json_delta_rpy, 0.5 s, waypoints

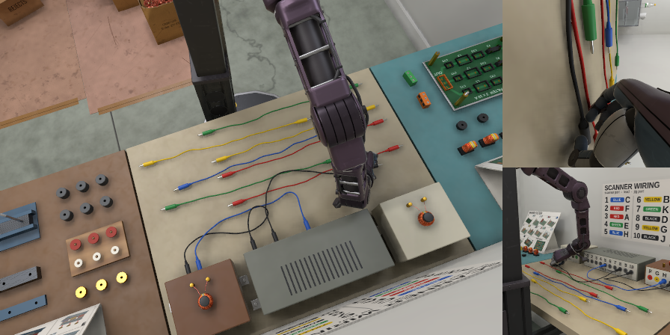R 306 -424 4, 70 5 -72, -8 100 0, 10, tips 14 23 91, 15 55 91, 5 36 62, -8 34 55, -18 33 50. Base. Camera -41 -739 965, 1 36 -93, 99 -14 -5

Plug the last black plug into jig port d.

{"arm": {"position": {"x": 0.0, "y": 0.1, "z": -3.6}, "thumb": {"thumb_x": 1.3, "thumb_y": 1.1, "thumb_z": -0.4}, "index": {"index_x": -0.1, "index_y": 0.9, "index_z": 0.8}, "middle": {"middle_x": -0.1, "middle_y": 0.0, "middle_z": 0.1}, "ring": {"ring_x": 0.0, "ring_y": 0.1, "ring_z": 0.0}, "little": {"little_x": 0.1, "little_y": 0.0, "little_z": 0.1}}, "base": {"forward": 0.1, "left": 0.1, "turn_left": 0.0}}
